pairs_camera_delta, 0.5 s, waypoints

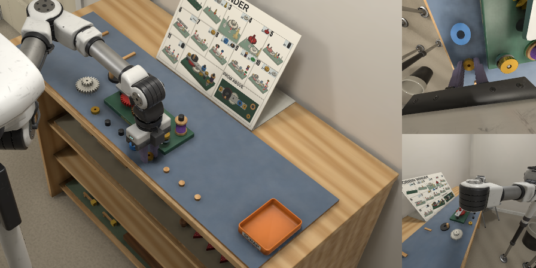R -137 56 1617, -5 69 72, 73 -47 50, 22. Base. Camera 1235, 5 -69 -72

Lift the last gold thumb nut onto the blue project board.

position x=+0 y=+0 z=+0 grip=+14 | base forward=+0 left=+0 turn_left=+0.0
